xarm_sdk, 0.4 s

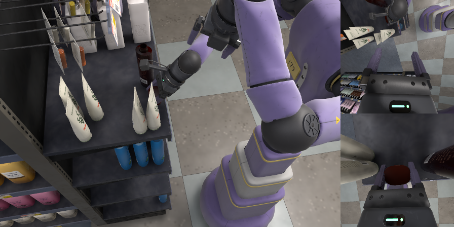R 439 -129 1102, 64 0 -77, 0 -100 0, 49. L 316 -18 1413, 19 -28 -94, -88 39 -29, 68. Camera 467 403 1863, -8 -51 -85, -99 17 0
right.set_servo_cartesian([438.6, -128.7, 1102.0, -179.7, -40.1, -0.2])
right.set_gripper_position(606)
left.set_servo_cartesian([315.6, -17.7, 1412.7, -163.1, -9.9, -116.8])
left.set_gripper_position(850)

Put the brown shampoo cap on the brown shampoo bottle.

right.set_servo_cartesian([410.4, -129.7, 1118.3, -179.9, -40.0, -0.2])
right.set_gripper_position(320)
left.set_servo_cartesian([315.0, -18.0, 1412.8, -163.1, -9.9, -116.8])
